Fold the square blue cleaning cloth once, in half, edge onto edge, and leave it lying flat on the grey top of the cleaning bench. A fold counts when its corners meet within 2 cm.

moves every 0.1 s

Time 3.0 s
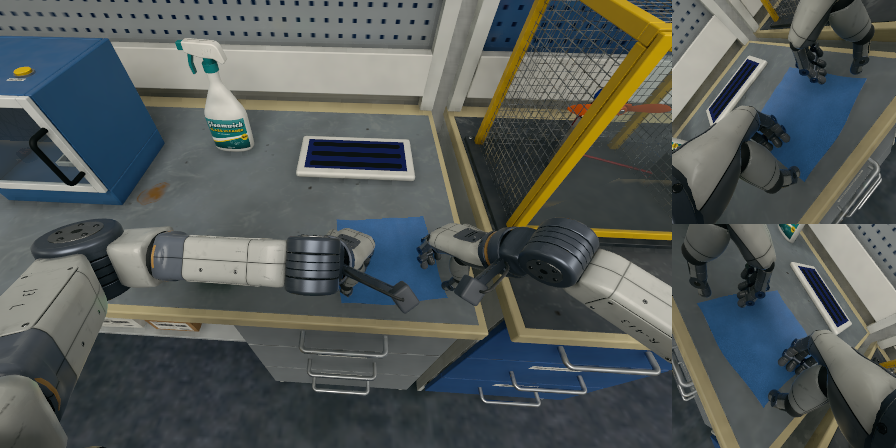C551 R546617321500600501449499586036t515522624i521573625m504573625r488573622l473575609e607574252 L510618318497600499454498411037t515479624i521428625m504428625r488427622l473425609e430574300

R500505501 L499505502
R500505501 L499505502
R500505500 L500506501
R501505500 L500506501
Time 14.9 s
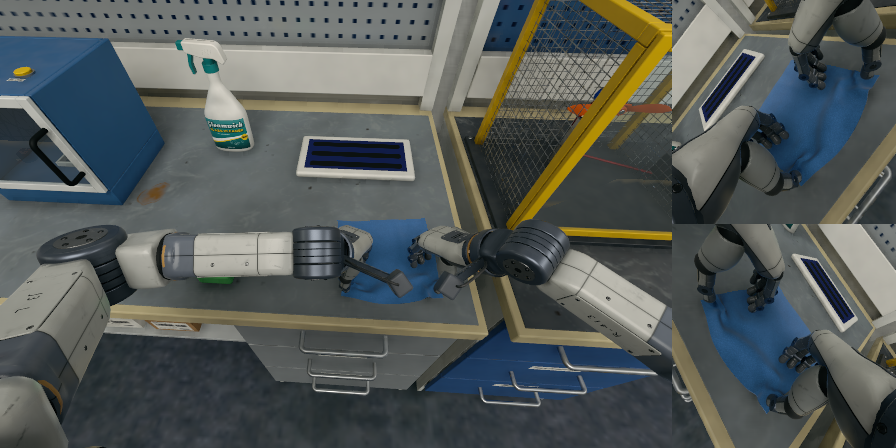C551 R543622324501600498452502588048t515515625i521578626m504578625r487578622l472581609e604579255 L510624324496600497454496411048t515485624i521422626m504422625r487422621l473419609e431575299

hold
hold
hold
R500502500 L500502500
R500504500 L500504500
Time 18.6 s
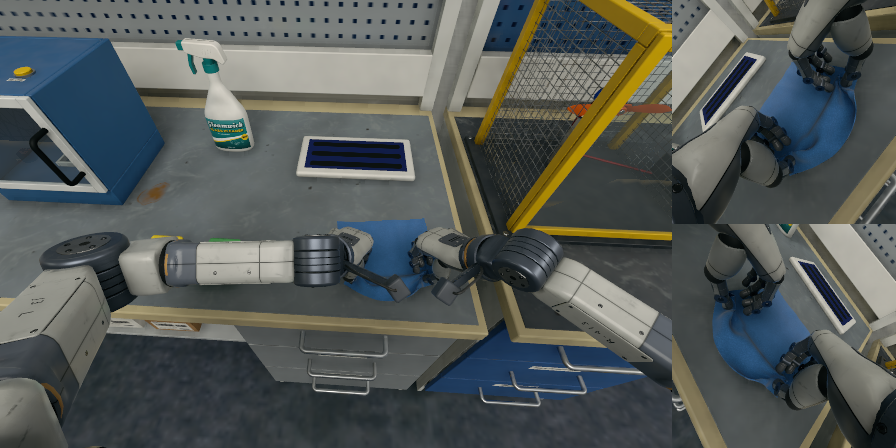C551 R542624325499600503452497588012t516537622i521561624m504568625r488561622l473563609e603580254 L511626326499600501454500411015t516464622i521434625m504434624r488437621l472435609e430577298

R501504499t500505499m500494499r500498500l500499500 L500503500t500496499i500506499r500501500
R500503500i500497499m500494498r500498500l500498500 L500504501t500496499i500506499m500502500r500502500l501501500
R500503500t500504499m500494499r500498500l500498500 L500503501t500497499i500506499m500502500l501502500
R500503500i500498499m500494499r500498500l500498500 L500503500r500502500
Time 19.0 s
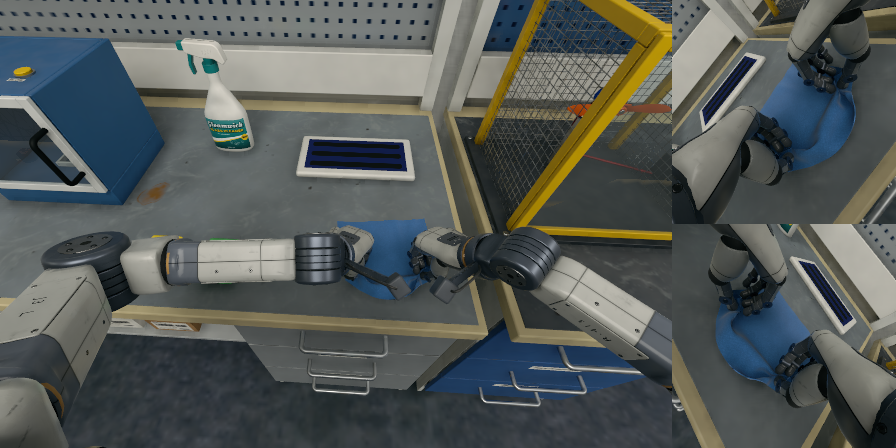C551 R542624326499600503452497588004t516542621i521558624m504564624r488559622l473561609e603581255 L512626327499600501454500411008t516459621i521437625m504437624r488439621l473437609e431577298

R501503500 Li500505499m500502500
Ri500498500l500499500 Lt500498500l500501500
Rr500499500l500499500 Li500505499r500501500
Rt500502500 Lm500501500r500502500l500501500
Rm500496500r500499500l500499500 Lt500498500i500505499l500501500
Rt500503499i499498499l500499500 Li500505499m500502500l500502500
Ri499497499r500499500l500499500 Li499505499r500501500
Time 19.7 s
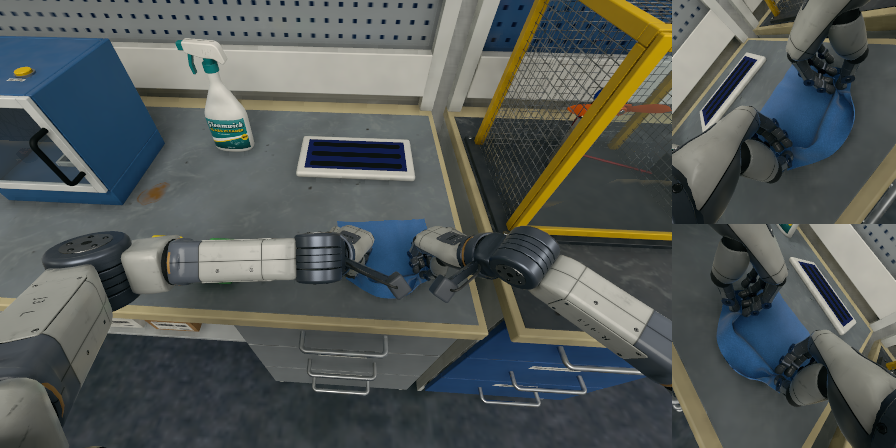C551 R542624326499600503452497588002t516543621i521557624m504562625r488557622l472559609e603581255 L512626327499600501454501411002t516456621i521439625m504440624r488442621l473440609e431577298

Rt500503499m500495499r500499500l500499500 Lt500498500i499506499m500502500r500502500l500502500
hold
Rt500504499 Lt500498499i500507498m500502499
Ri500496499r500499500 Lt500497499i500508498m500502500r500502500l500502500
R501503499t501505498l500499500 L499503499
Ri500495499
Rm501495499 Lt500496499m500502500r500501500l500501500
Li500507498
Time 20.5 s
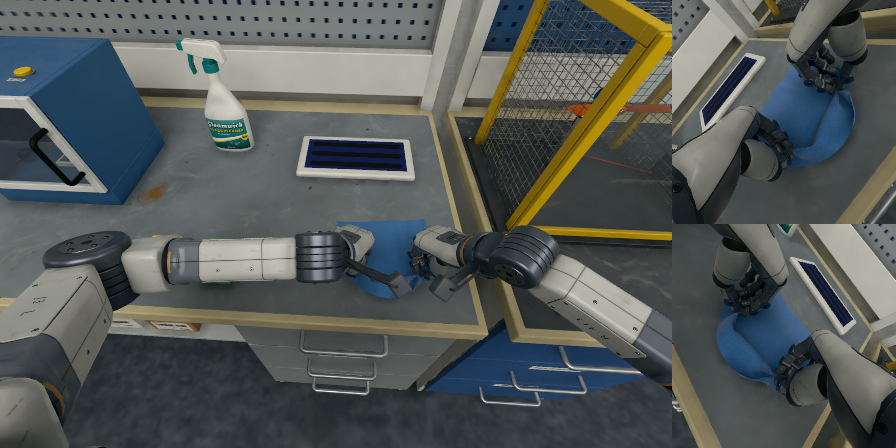C551 R542624326499600503452497588001t516543622i521557624m504561625r488555622l472557609e603581255 L512626327499600501454500411000t516455621i521441625m504443624r488445621l473443609e431577298

Rr500499500 Ll500501500
Rt500506498l500499500 Li500508498m500502499r500501500
Lt500495498l500501500
Lr500501500
Ri500495498 Ll500501500
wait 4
L500502498
R501501498 L500501498
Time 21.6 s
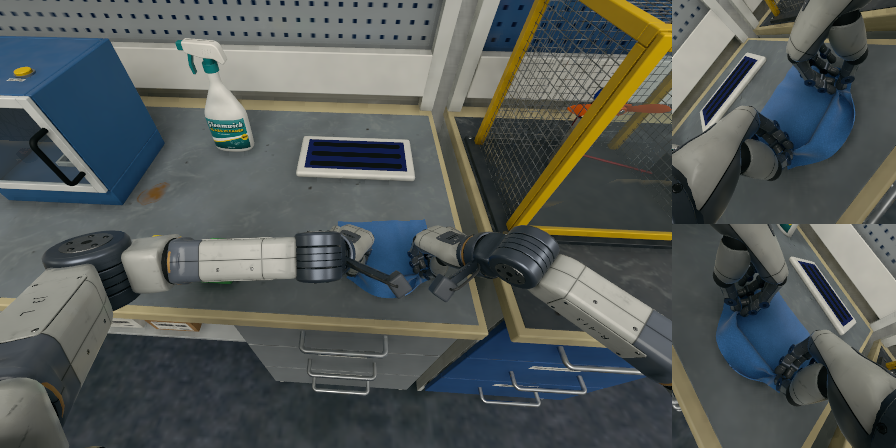C551 R542624326499600503452497588000t516543622i521556624m504559625r488554622l472556609e603581255 L512626327499600501454500411000t516455621i522442625m504444624r488447621l472445609e431577298

R501500499 L500500499
R501499500500500500500 L500498499
R500496500 L500496500
R500494500r500499500 L500494501
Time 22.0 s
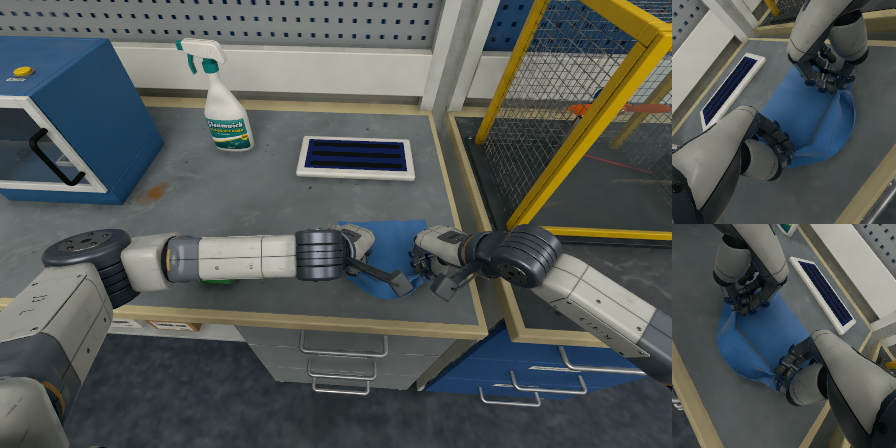C551 R542623326499600502452498588000t516543622i521556624m505558625r488554622l472556609e603580255 L512624327498600500454500411000t516455621i522442625m504444624r488447621l472445609e431576299

R500493501m500498499 L499493501
R500492502 L499492501
R500491502 L500492502
R500492502 L500493502
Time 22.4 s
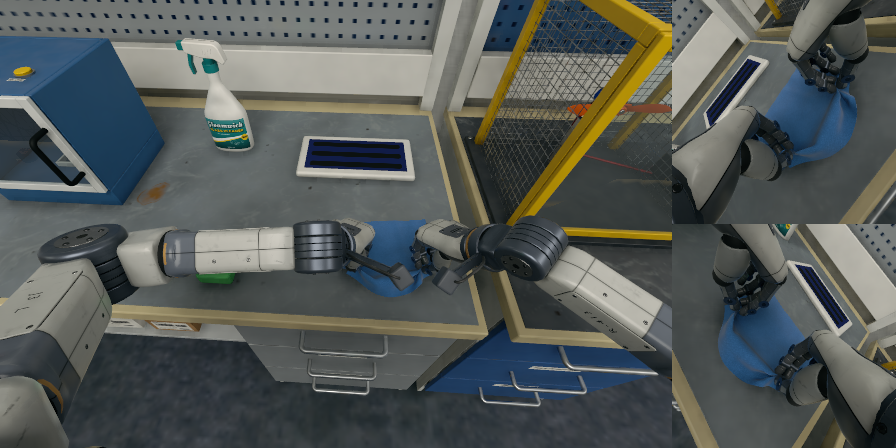C551 R542619327499600502452498588000t516543622i521556624m504558624r488553622l472556609e603579256 L512621327498600500454499411000t516455621i522442625m504444624r488447621l472445609e431575299

R500495501 L500496501
L500499501
hold
hold
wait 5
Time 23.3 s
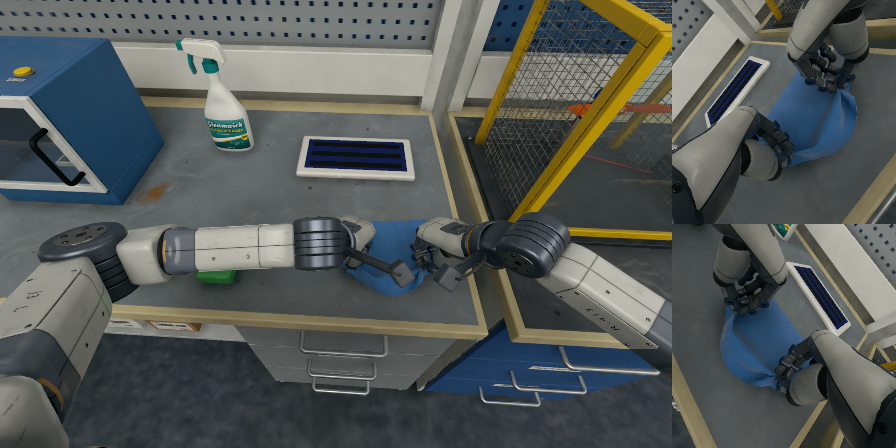C551 R542619327499600502452498588000t516543622i521556624m504558624r488553622l472556609e603579257 L512620328498600500454499411000t516455621i522442625m504444624r488447621l472445609e431575300

R501499501 L500499500500499500500
R501497501500501500500 L499497501
R502494501499502501500 L498494502500498499500
R501492502499503502500 L497492503499497498500
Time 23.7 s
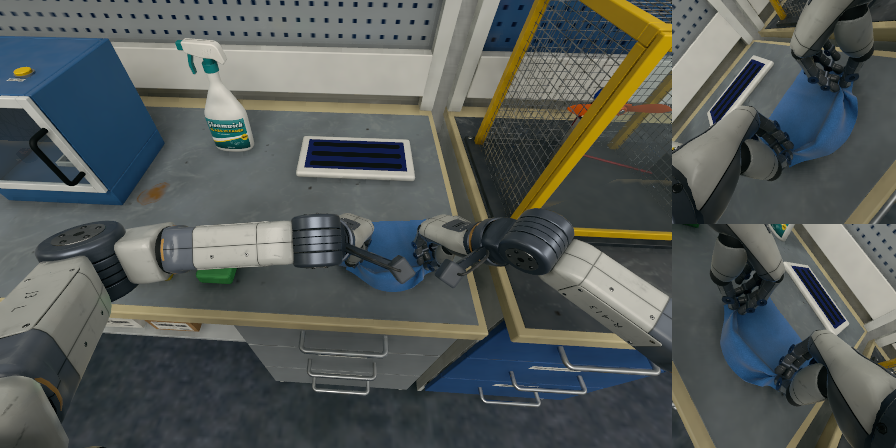C551 R543617327498600502454498589000t516543622i521556624m504558624r488553622l472556609e603579257 L511619328499600500456500410000t516455621i522442625m504444624r488447621l472445609e431574300

R501491504499503502500 L497490503499496498500
R501490505499503502500 L497489504499496498500
R502490506499504502500 L497489505499496498500
R502490507499505502500 L497490506499495498500
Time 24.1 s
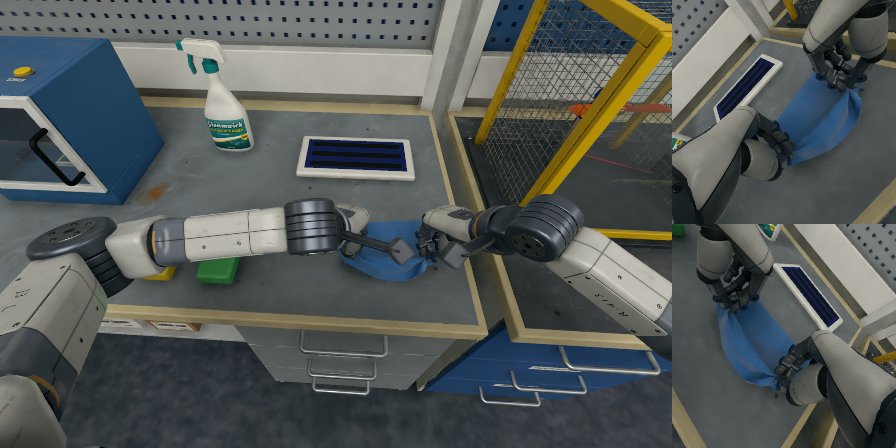C551 R543613330496600500459498591000t516543622i521556624m504558624r488553622l472556609e603578258 L510614330503600499462500408000t516455621i522442625m504444624r488447621l472445609e430573300

R501491509499505502500 L498491507499495498500
R501493510499504502500 L498493508499495498500
R501494509499503501500 L499494507499496498500
R501495508499503501500 L500495506499497498500
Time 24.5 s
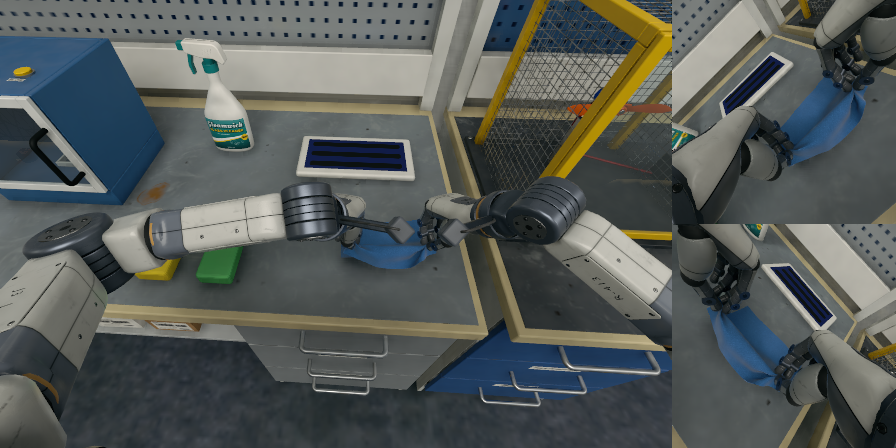C551 R544609334493600499465498594000t516543622i521556624m504558624r488553622l472556609e602578262 L509611333506600497468499405000t516455621i522442625m504444624r488447621l472445609e430572300

R501497507 L500497505
R501498505500501501500 L500498503500499500500
R500499502500501500500 L500499501500499500500
hold
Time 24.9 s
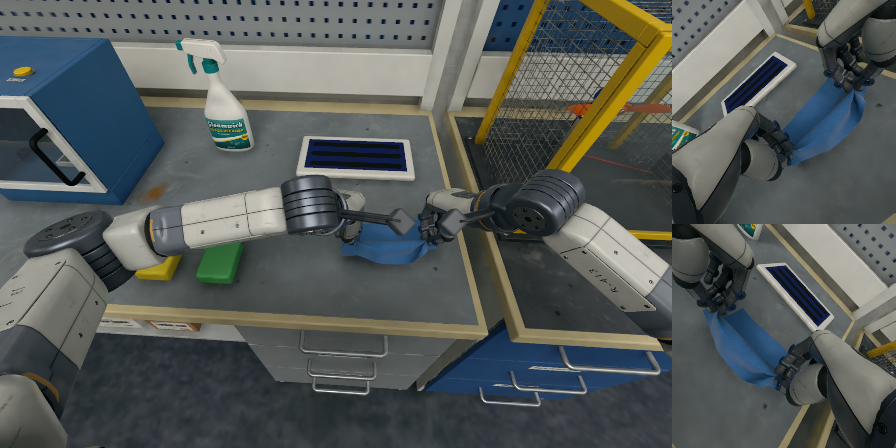C551 R544609335492600499467499594000t516543622i521556624m504558624r488553622l472556609e601578263 L509610334506600497470499405000t516455621i522442625m504444624r488447621l472445609e430571301

hold
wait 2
R501501502 L500500501
R501501504 L500500503
R501501507 L501500506
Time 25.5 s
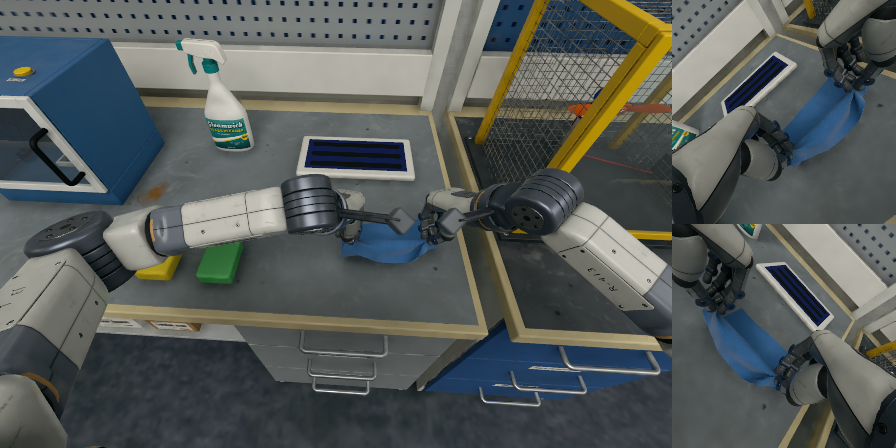C551 R544609336493600499467499594000t516543622i521556624m504558624r488553622l472556609e601578264 L509610335506600497470499405000t516455621i522442625m504444624r488447621l472445609e430571301

R501501509 L501501508501500500500
R500502512501499500500 L501503510
R500502513 L501505511501500500500
R501504514501499500500 L501506511501499500500e502498501
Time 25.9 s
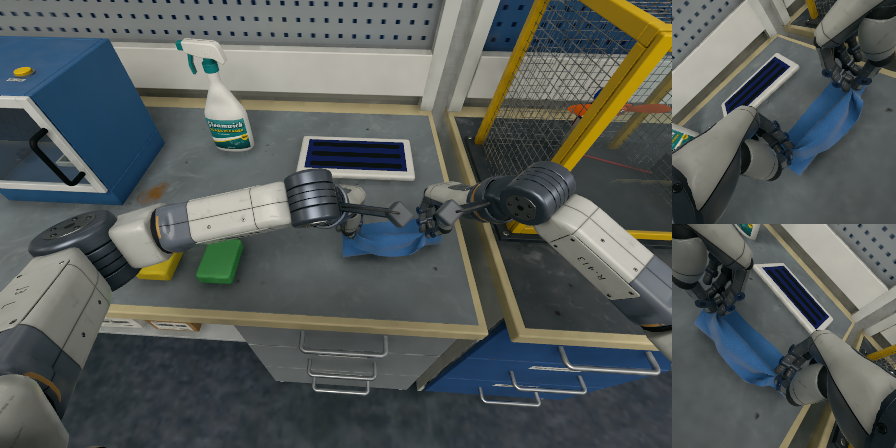C551 R544609340493600499466498594000t516543622i521556624m504558624r488553622l472556609e599579266 L510611338506600498470500405000t516455621i522442625m504444624r488447621l472445609e431572301

R501506513502499501500 L501507510502499500500
R501508512 L501508511
R500510511502500500500 L500511510501500500500
R500510510 L500512508501500500500
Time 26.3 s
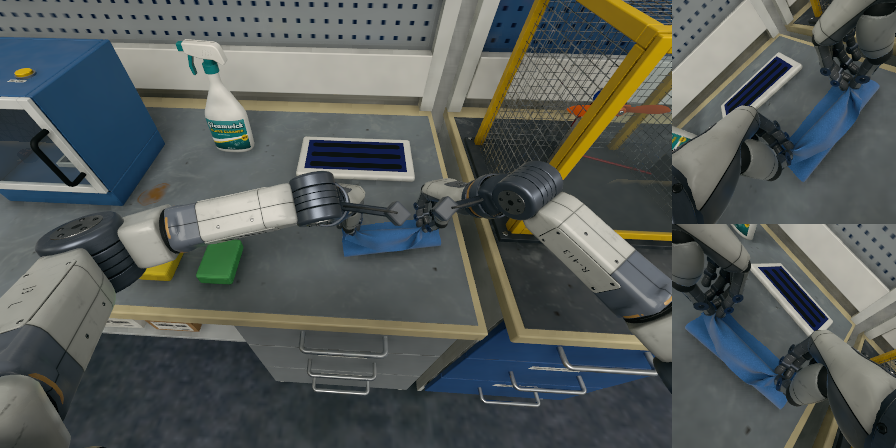C551 R545613347492600502465496594000t516543622i521556624m504558624r488553622l472556609e597580268 L510615344506600500471502404000t516455621i522442625m504444624r488447621l472445609e432572301

R501512507501499500500 L501513505502500500500
R501512505501499500500 L501512504
R501511504e497507498 L501511503
R501510503501500500500 L500510502501499500500
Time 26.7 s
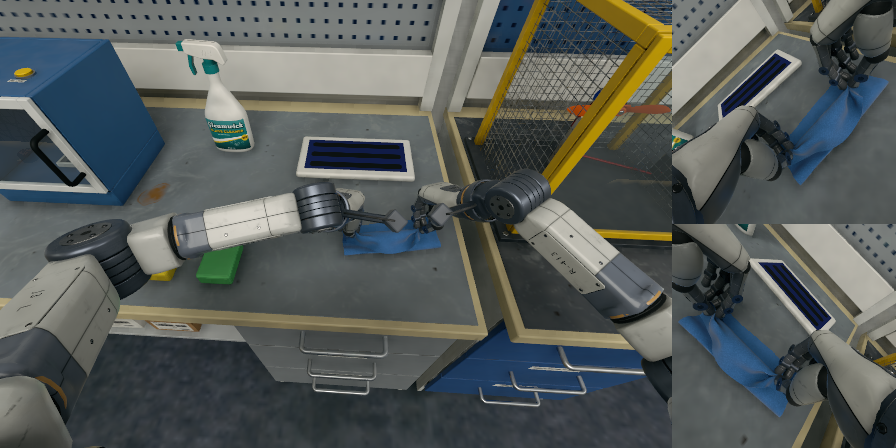C551 R545618349492600503464495593000t516543622i521556624m504558624r488553622l472556609e595583268 L510620346506600502471503404000t516455621i522442625m504444624r488447621l472445609e433575300

R501509502502499500500 L500509501
R500507500 L500506501501500500500
R500505500 L500504501
hold
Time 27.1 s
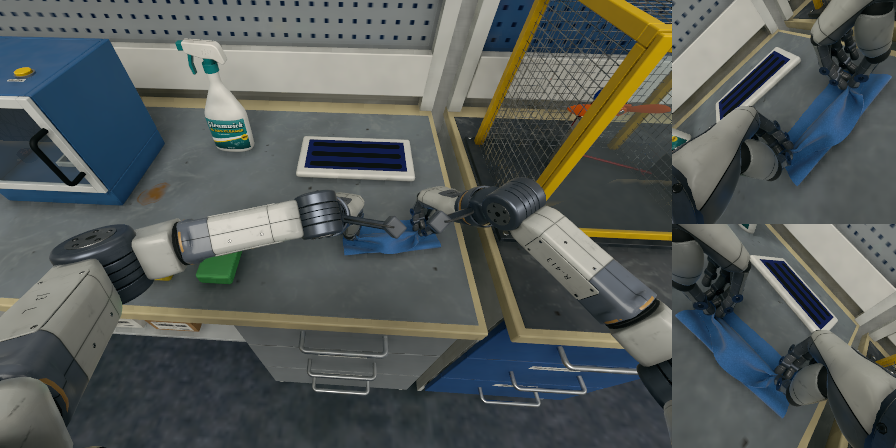C551 R545621350492600504463493593000t516543622i521556624m504558624r488553622l472556609e595584268 L510623346506600503471504404000t516455621i522442625m504444624r488447621l472445609e433576300

R500501500
hold
hold
R501499499 L500499499
R501497498 L500498497
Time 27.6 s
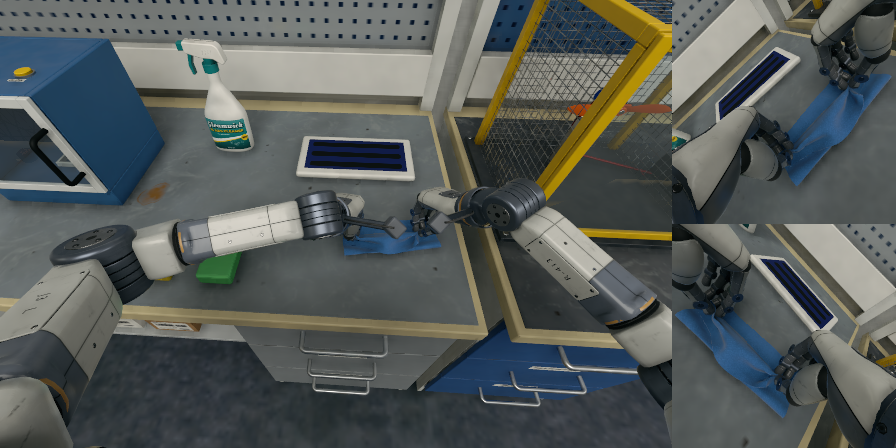C551 R545621349492600504463493593000t516543622i521556624m504558624r488553622l472556609e595584267 L511623346506600503471505404000t516455621i522442625m504444624r488447621l472445609e433576300

R501495496 L499496495
R501495494 L499495494
R501496492 L501495493
R501498492 L501496492
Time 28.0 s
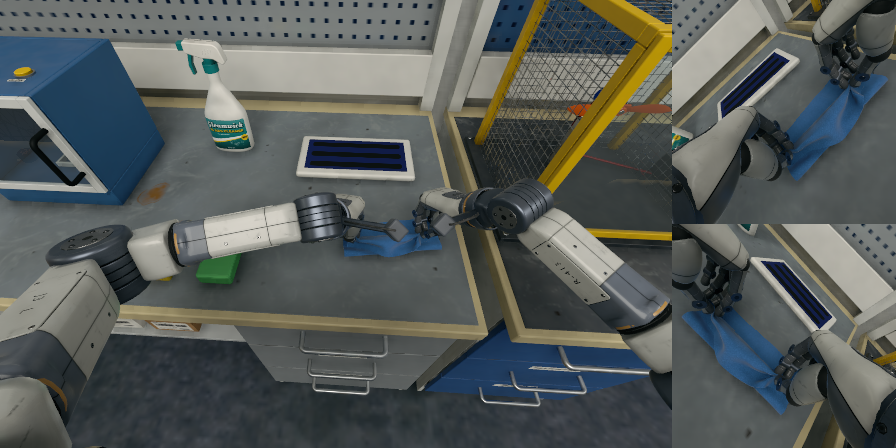C551 R546619347492600504463493593000t516543622i521556624m504558624r488553622l472556609e597583266 L511621343506600503471505404000t516455621i522442625m504444624r488447621l472445609e433576300

R501500492 L501498492
R501502493 L501501493
R501503494 L501503493
R500504495 L501504494
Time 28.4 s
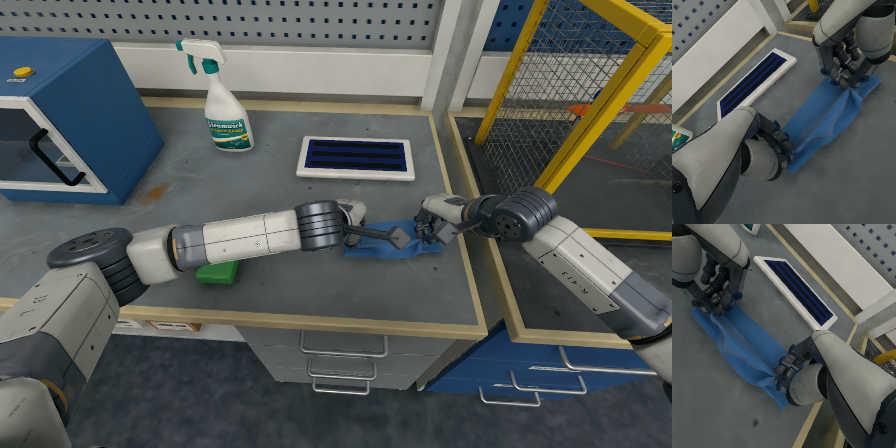C551 R546620344492600504463493593000t516543622i521556624m504558624r488553622l472556609e598582263 L511621341506600503471505404000t516455621i522442625m504444624r488447621l472445609e432577299

R500504497 L501503496
R501503498 L501502498
hold
L500501500
hold
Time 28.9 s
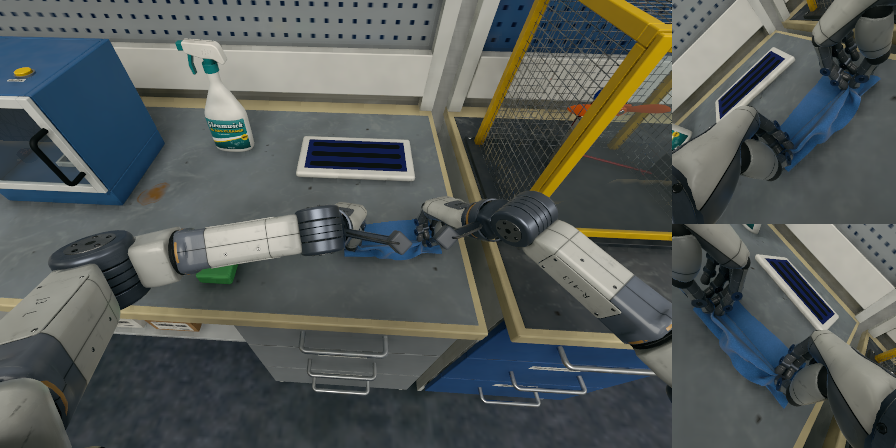C551 R546621343492600504463493593000t516543622i521556624m504558624r488553622l472556609e599582262 L511622339506600503471505404000t516455621i522442625m504444624r488447621l472445609e432577299

hold
R499498500 L500498500
R499496500 L500496500
R500492500499501500500 L500492500e499494504
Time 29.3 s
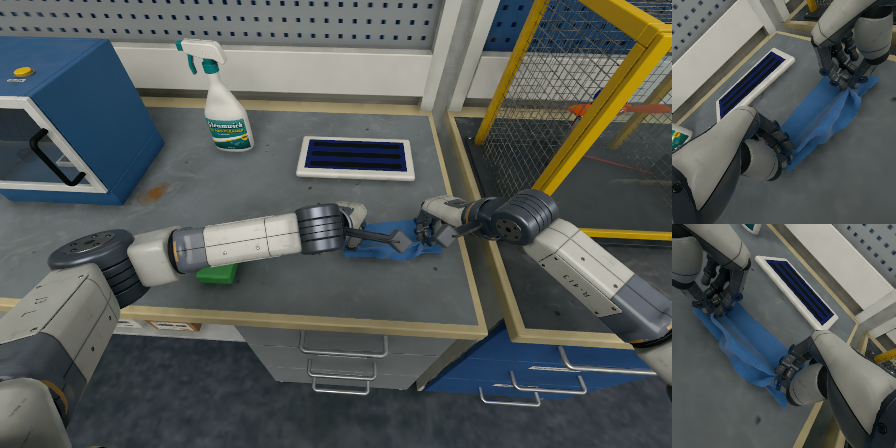C551 R546620343492600504463493593000t516543622i521556624m504558624r488553622l472556609e599582263 L511621339506600503471504404000t516455621i522442625m504444624r488447621l472445609e432577299

R500489499 L500489500
R499485499 L499486500499500500500
R499482499 L499483500
R499480500499501500500 L500481499499501500500
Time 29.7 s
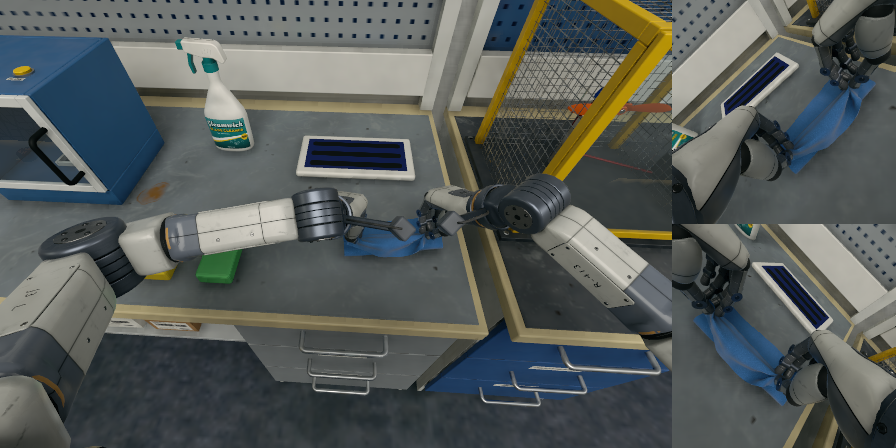C551 R546613342492600503464494593000t516543622i521556624m504558624r488553622l472556609e599580264 L511614339506600502471504404000t516455621i522442625m504444624r488447621l472445609e432574301

R499479499 L500479499499501500500
R499477497499501500500 L500477499499501500500
R500476496498501500500 L499476499
R500476496 L499475499498500500500
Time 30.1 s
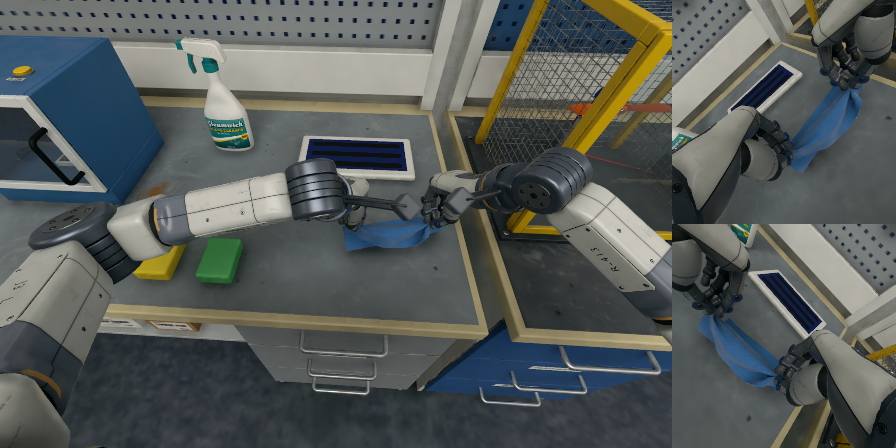C551 R545602341492600501466496594000t516543622i521556624m504558624r488553622l472556609e600577267 L511604339507600501470503405000t516455621i522442625m504444624r488447621l472445609e432569302

R499476496499501500500 L498476498e499485505
R499477495499501500500 L498477497499501500500
R498478495498501500500 L498478497499501500500
R498479495 L498480497
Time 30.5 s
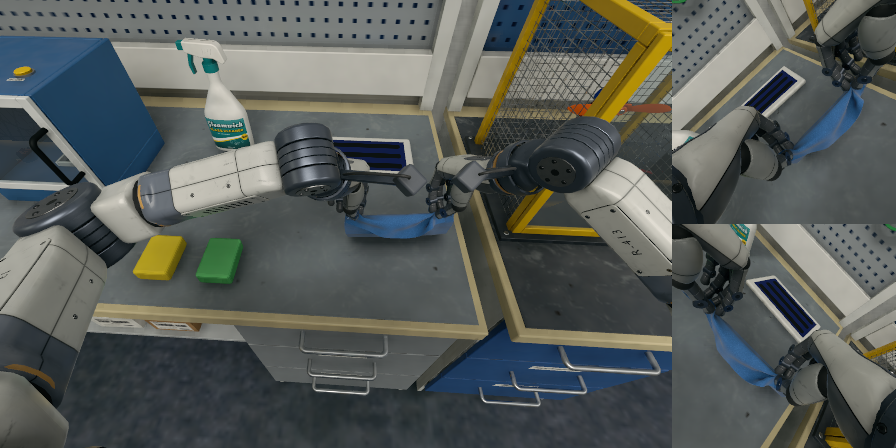C551 R545593339492600500467498594000t516543622i521556624m504558624r488553622l472556609e601573269 L510595337507600498469501405000t516455621i522442625m504444624r488447621l472445609e432564304

R498480495499501500500 L498481496499501500500
R498482494e498497505 L498483496499501500500
R498485494499501500500 L497485497
R498488495 L498488498499500500500
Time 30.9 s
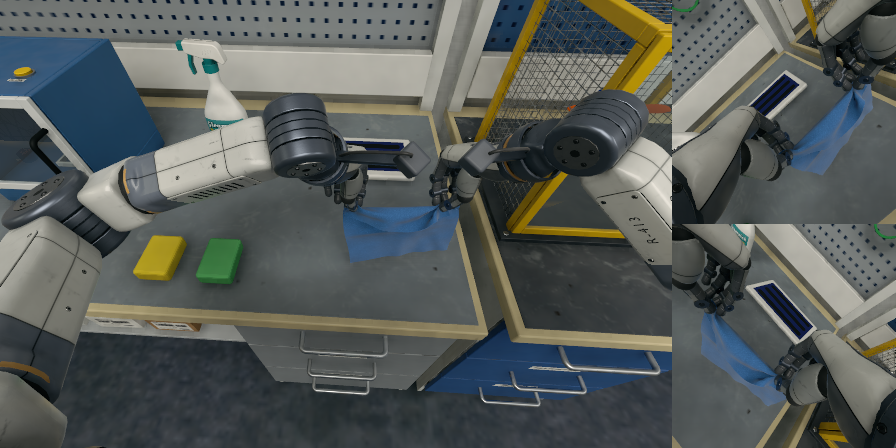C551 R544586337492600499469499595000t516543622i521556624m504558624r488553622l472556609e600571272 L509588336507600497468500405000t516455621i522442625m504444624r488447621l472445609e432561305

R498490496 L498490498
R499493497499500500500 L499493498
R499495498 L500496499
hold
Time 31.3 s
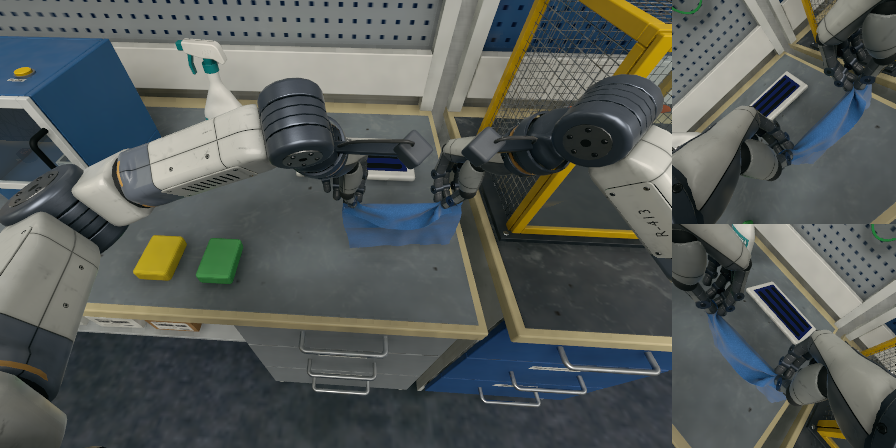C551 R544583335492600498469499595000t516543622i521556624m504558624r488553622l472556609e600570273 L509585335507600497468499405000t516455621i522442625m504444624r488447621l472445609e432559306

hold
L500500500
hold
hold
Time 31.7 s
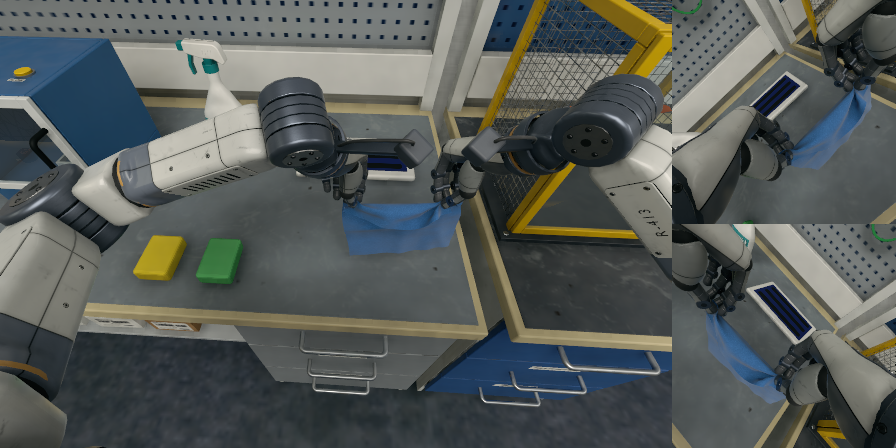C551 R544583335492600498469499595000t516543622i521556624m504558624r488553622l472556609e600570273 L509585335507600497468499405000t516455621i522442625m504444624r488447621l472445609e432559306

hold
hold
hold
hold
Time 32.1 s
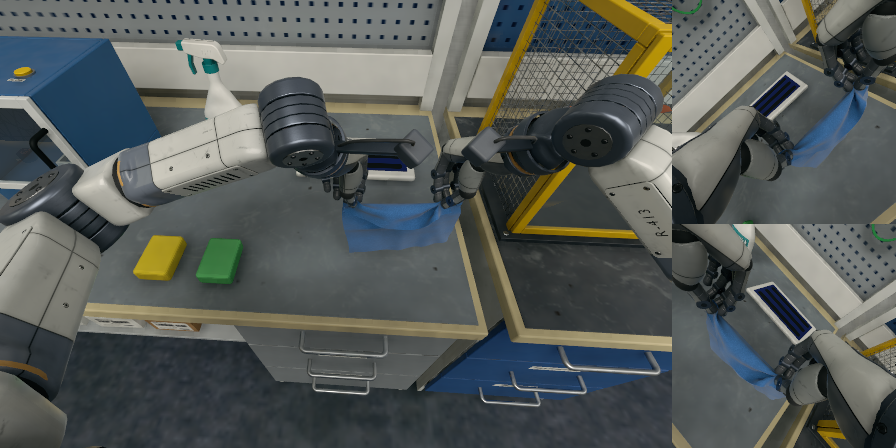C551 R543583335492600498469499595000t516543622i521556624m504558624r488553622l472556609e600570273 L509585335507600497468499405000t516455621i522442625m504444624r488447621l472445609e432559306

hold
hold
hold
hold
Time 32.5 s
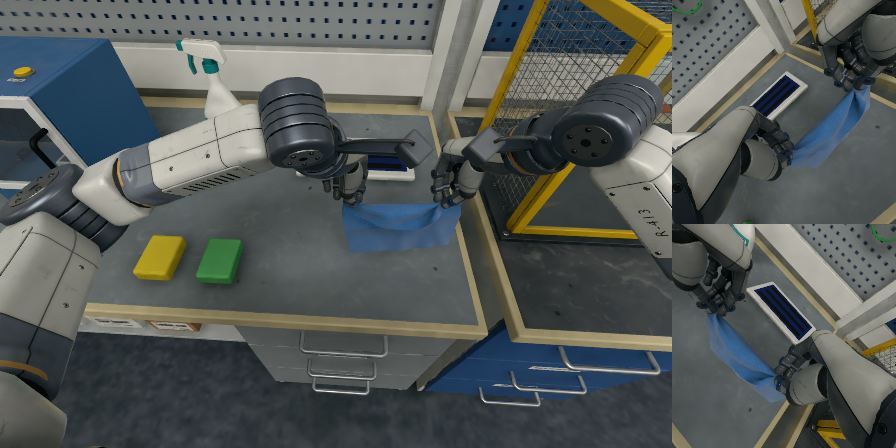C551 R543583335492600498469499595000t516543622i521556624m504558624r488553622l472556609e600570273 L509585335507600497468499405000t516455621i522442625m504444624r488447621l472445609e432559306

hold
hold
hold
hold
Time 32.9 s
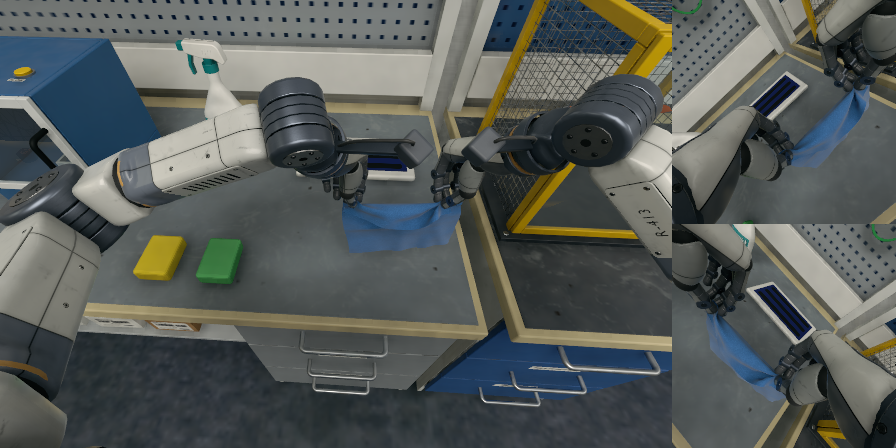C551 R544583335492600498469499595000t516543622i521556624m504558624r488553622l472556609e600570273 L509585335507600497468499405000t516455621i522442625m504444624r488447621l472445609e432559306

hold
hold
R500500501 L500500501
R500501503 L500501502
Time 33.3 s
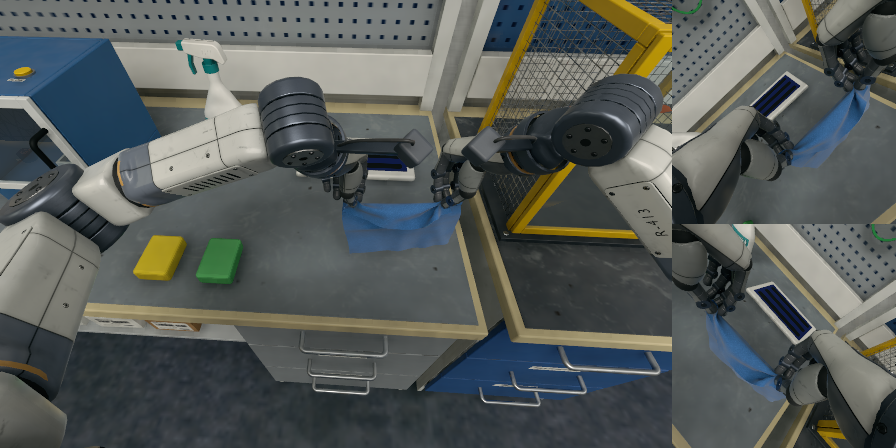C551 R544583336492600498469499595000t516543622i521556624m504558624r488553622l472556609e600570273 L509585335507600497468499405000t516455621i522442625m504444624r488447621l472445609e432559306

R500502505 L500503504
R500503507 L500505506
R500505509 L500505508
R499506510 L500505510
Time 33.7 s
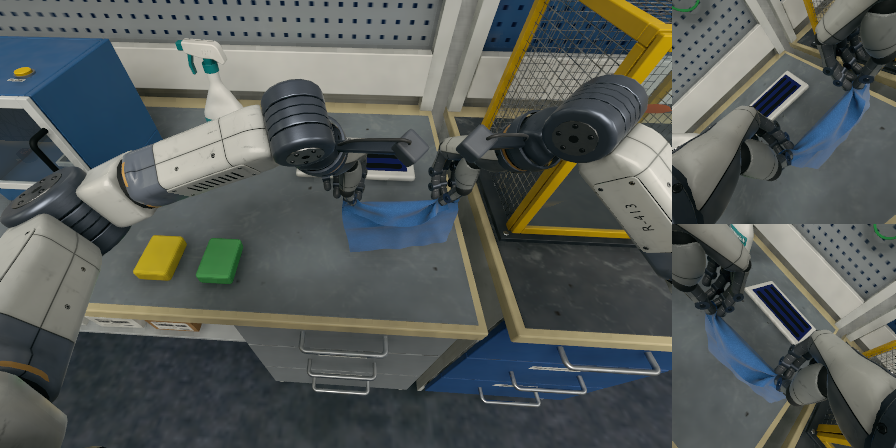C551 R544585339492600498469500595000t516543622i521556624m504558624r488553622l472556609e599570274 L509587338507600497468499405000t516455621i522442625m504444624r488447621l472445609e432560305

R499507512 L499507512
R499508513 L499508513
R499509514501500500500 L499509513
R499510515 L499509514
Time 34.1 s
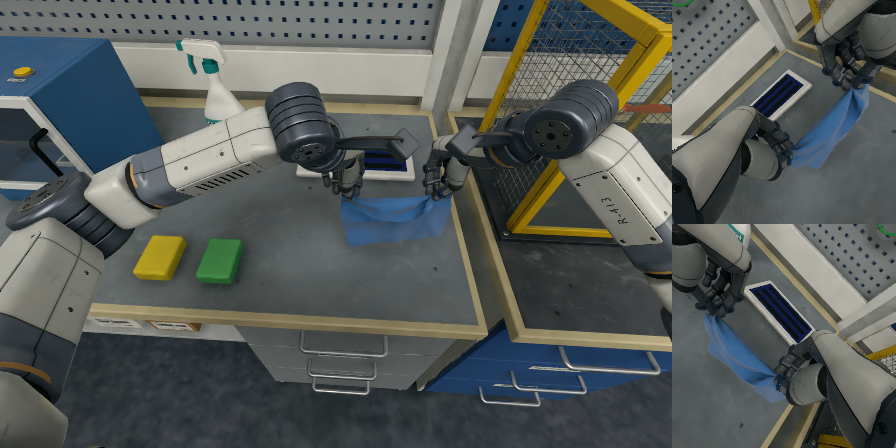C551 R543588345492600498468499595000t516543622i521556624m504558624r488553622l472556609e596572276 L508591344507600497468499405000t516455621i522442625m504444624r488447621l472445609e432561305

R499512516 L499510515
R499512517500499500500 L499511516
R499513517 L499512516
R499514517 L500513516500499500500
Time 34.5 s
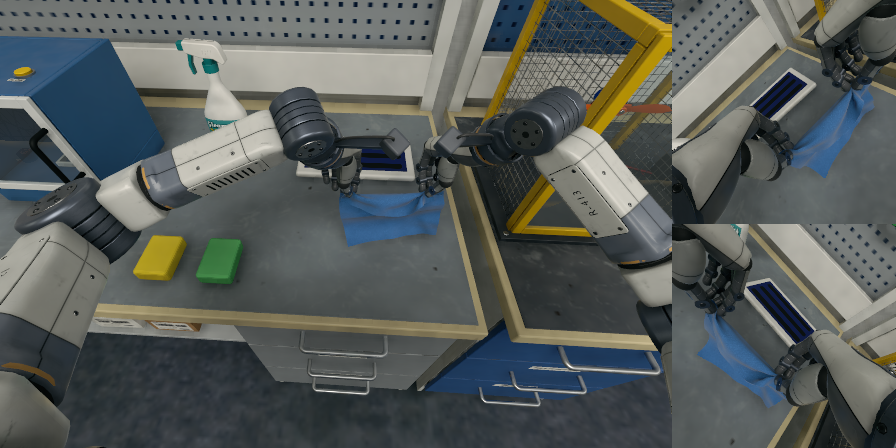C551 R543593351492600498467499595000t516543622i521556624m504558624r488553622l472556609e593573279 L508595350507600497468499405000t516455621i522442625m504444624r488447621l472445609e433563305

R499514517 L500514516
R499513517 L499514517
R500513517 L499514516
R500514516501500500500 L499514515
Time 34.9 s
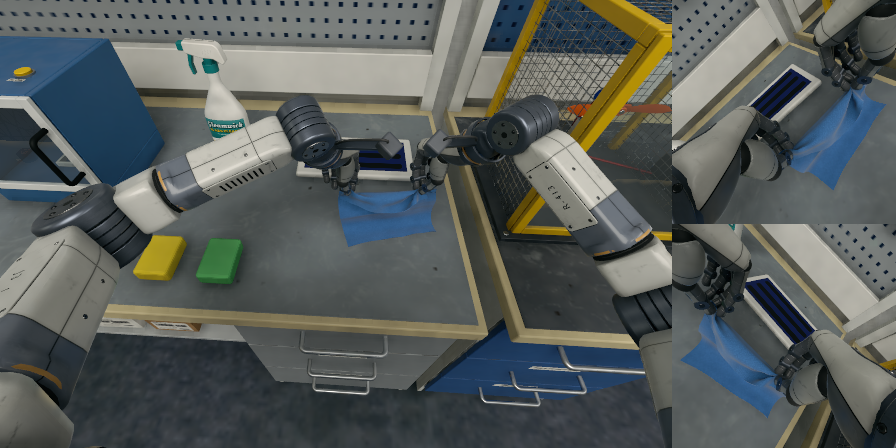C551 R542600360492600498467499595000t516543622i521556624m504558624r488553622l472556609e590574282 L508602358506600496469498405000t516455621i522442625m504444624r488447621l472445609e435565305

R500515515 L499514514
R499514514 L499513514
R500512513 L499512512
R500511512 L500511510
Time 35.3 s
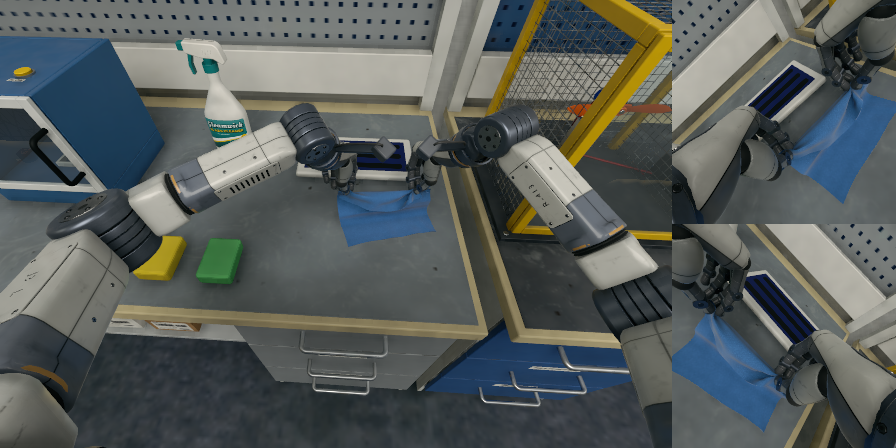C551 R542606366492600498467499595000t516543622i521556624m504558624r488553622l472556609e586576285 L507607364506600496469499405000t516455621i522442625m504444624r488447621l472445609e437567305

R500510510 L500511509
R500510509501499499500 L499510509e503499501
R500509508 L499508507
R500507506500500500500 L500506505
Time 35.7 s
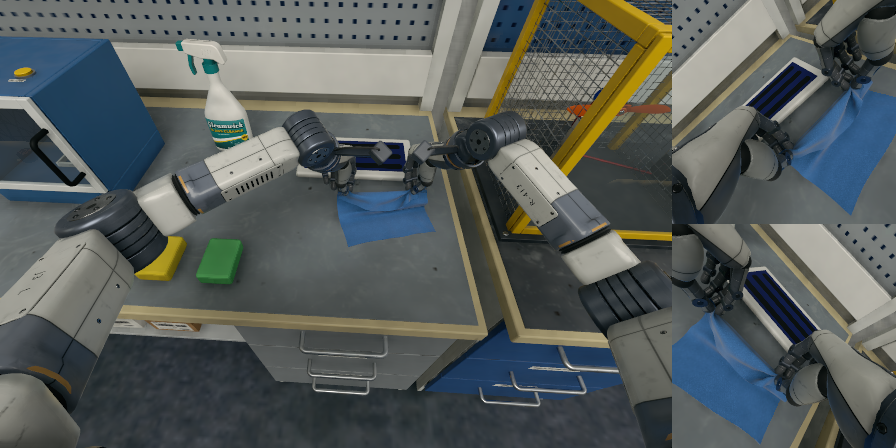C551 R542610369493600499466499594000t516543622i521556624m504558624r488553622l472556609e583576286 L507611367507600497469499405000t516455621i522442625m504444624r488447621l472445609e439568305

R500504504 L500505503
R500502502 L500503502
L500501501
R500501500
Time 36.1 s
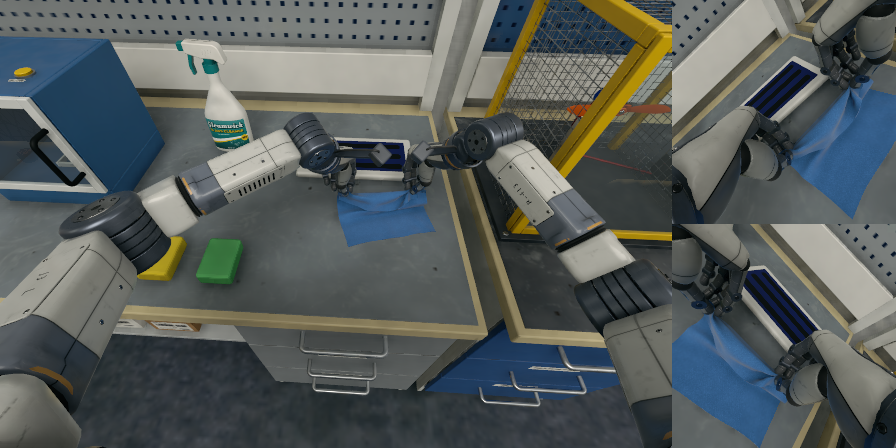C551 R542611370492600499467499594000t516543622i521556624m504558624r488553622l472556609e582576287 L507613368507600497469499405000t516455621i522442625m504444624r488447621l472445609e439568305

hold
hold
R500500501 L500500501
R501500503 L500500502
R501500506 L500501503
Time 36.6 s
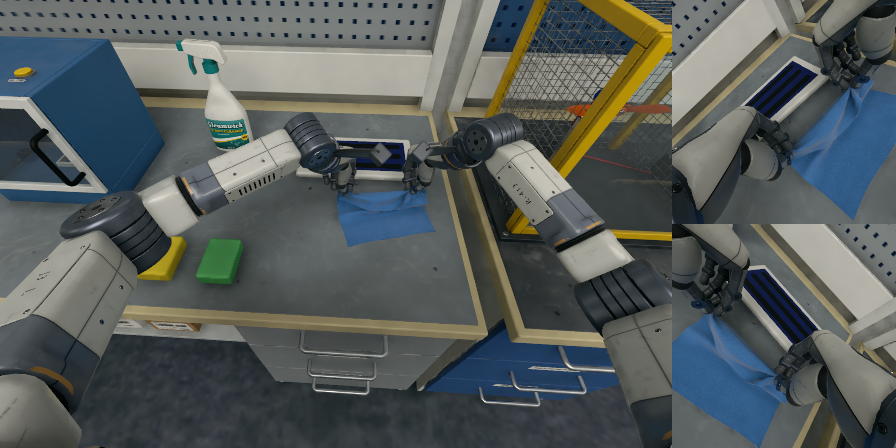C551 R542611371492600499467499594000t516543622i521556624m504558624r488553622l472556609e582576287 L507613368507600497469499405000t516455621i522442625m504444624r488447621l472445609e439568305

R501501508500501500500 L500501504
R501501510e497492507 L501502504
R501501511500501500500e499488508 L502502505
R501502510500502500500e499488507 L502504505
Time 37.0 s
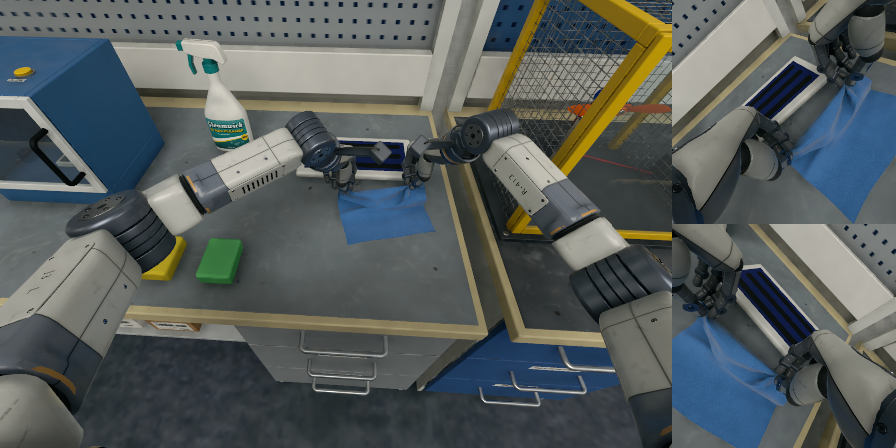C551 R543612375492600498468499595000t516543622i521556624m504558624r488553622l472556609e580573290 L508613370507600497469499405000t516455621i522442625m504444624r488447621l472445609e441568306

R501503510e498490506 L502504505
R501504509500501500500e497490506 L502505504
R501505508500501500500e498490505 L502506504
R501505507 L501506503
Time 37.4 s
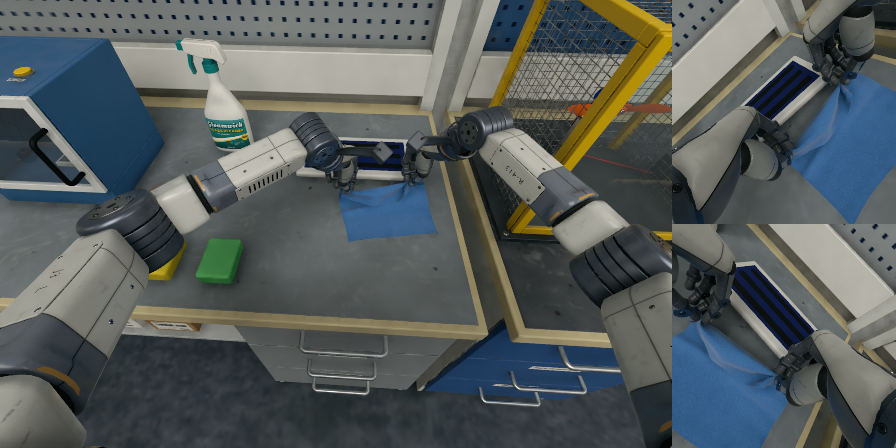C551 R543613379492600498470499595000t516543622i521556624m504558624r488553622l472556609e579568293 L509615372507600497469499405000t516455621i522442625m504444624r488447621l472445609e443568306

R501506506500502500500e498493504 L500505503500501500500
R501504504 L500503502
R501502502 L500502501
L500501500
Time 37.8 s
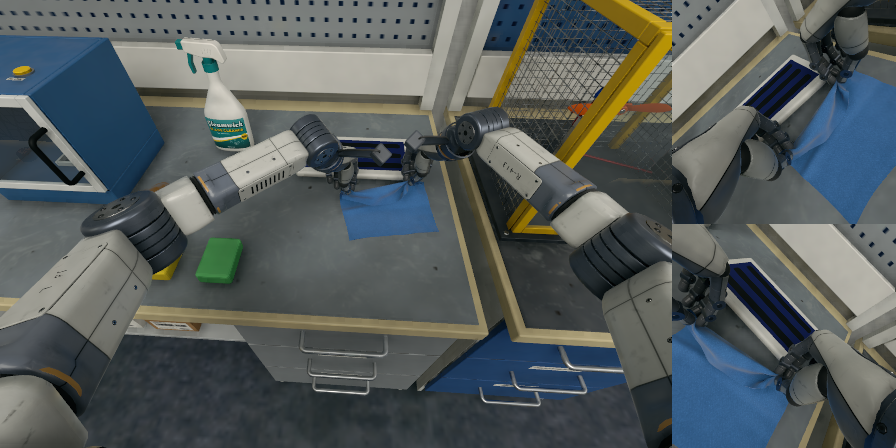C551 R543615381492600498471499596000t516543622i521556624m504558624r488553622l472556609e578566294 L509617373507600497468499405000t516455621i522442625m504444624r488447621l472445609e444569306

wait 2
R501500500
R501500499
R501499495 L500501499
R501498492500499500500 L500502498500499500500
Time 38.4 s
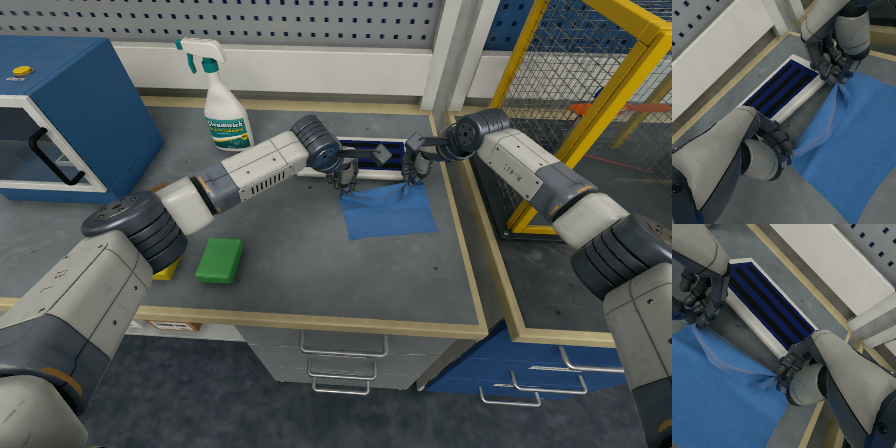C551 R544615380492600499471499596000t516543622i521556624m504558624r488553622l472556609e579566294 L509617373507600497468499405000t516455621i522442625m504444624r488447621l472445609e444569306

R501499491 L500503497
R500499492500499500500 L500503497500498501500
R500500492500499500500 L501503497
R501500491500498500500 L501502496500498500500
